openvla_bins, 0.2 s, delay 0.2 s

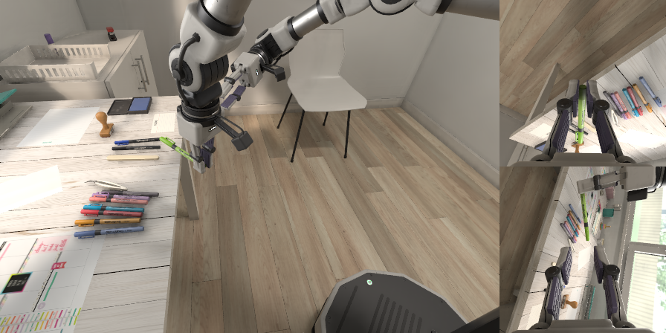R -62 -173 631, -55 77 -32, -21 -50 -84, 30. L -99 -8 531, -11 66 74, -60 55 -58, 10. Camera 1234, 2 -74 -67

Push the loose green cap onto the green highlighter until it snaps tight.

128 128 128 128 128 128 81 103 140 134 126 111 106 14
